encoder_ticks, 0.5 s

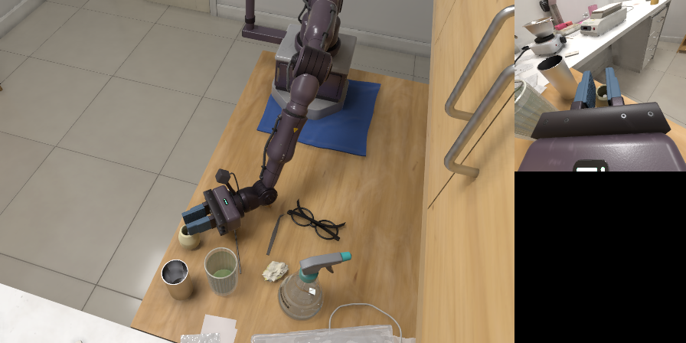R joints -6 80 -13 71 -120 61 -17, 593 -151 88, 67 -74 -4, -74 -67 0, 20. Camera 950 95 845, -57 -16 -81, -29 96 2
1977,2963,1901,2857,681,2746,1854,20

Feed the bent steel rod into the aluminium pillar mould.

1948,2781,1906,3074,599,2691,1852,20
